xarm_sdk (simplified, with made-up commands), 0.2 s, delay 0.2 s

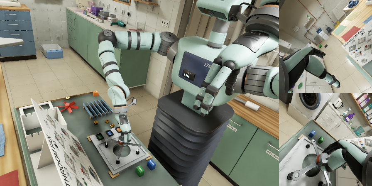R 415 -55 940, 0 0 -100, 34 94 0, 32, tips 13 16 104, 17 59 105, 3 61 105. L 511 268 1368, 0 0 -100, -100 0 0, 81, tips 13 10 103, 18 -89 104, 3 -90 105. Base. Camera 797 367 1512, -62 -60 -51, -75 65 14
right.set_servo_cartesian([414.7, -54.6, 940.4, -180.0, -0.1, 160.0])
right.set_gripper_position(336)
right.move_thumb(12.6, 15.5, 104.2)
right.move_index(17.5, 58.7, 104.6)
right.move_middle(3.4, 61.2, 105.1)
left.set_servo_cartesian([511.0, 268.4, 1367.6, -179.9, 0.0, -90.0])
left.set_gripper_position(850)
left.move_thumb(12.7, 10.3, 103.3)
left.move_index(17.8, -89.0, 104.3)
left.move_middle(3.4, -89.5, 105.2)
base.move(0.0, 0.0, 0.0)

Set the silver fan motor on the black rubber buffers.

right.set_servo_cartesian([414.2, -54.1, 931.2, -180.2, 0.0, 159.9])
right.set_gripper_position(181)
right.move_thumb(14.7, 39.6, 97.2)
right.move_index(17.1, 44.8, 100.5)
right.move_middle(3.9, 52.7, 102.6)
left.set_servo_cartesian([510.8, 267.3, 1367.9, -179.8, 0.0, -90.0])
